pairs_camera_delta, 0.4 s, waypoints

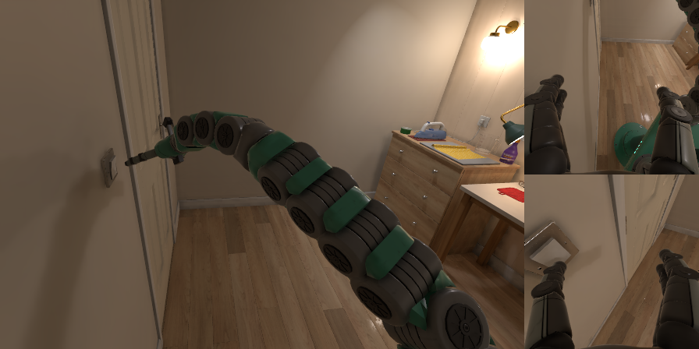R -320 -47 814, -70 24 67, 65 -18 74, 126, tips 0 -75 145, 12 74 147, -12 74 147. L -154 279 45, -14 5 99, 99 -2 14, 126, tips 0 75 145, 12 -74 147, -12 -74 147. Camera 1550, 7 -89 -45

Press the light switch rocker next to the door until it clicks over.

R: position x=-7 y=-2 z=+4 rotation rx=-0.2 ry=+0.0 rz=+0.8 thumb thumb_x=+0 thumb_y=+0 thumb_z=+0 index index_x=+0 index_y=+0 index_z=+0 middle middle_x=+0 middle_y=+0 middle_z=+0 | L: position x=+0 y=+0 z=+0 rotation rx=+0.0 ry=+0.0 rz=+0.0
